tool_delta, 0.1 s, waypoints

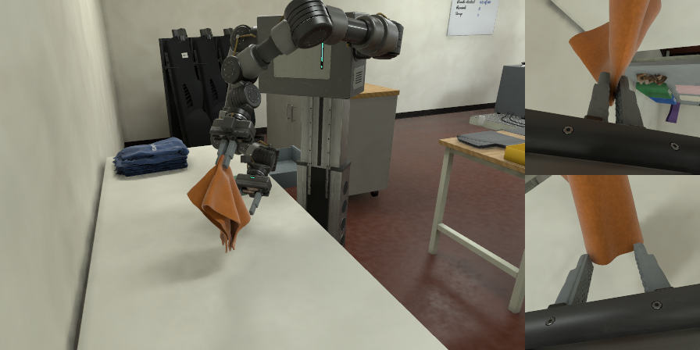R -71 504 1008, -30 47 -83, -94 0 35, 50. L -110 315 900, -26 67 -70, 94 1 -35, 9. Base. Camera 1446, -1 36 93, 100 2 0

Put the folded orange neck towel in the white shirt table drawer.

R501499500500500499516 L500500500500501500496 B501500500
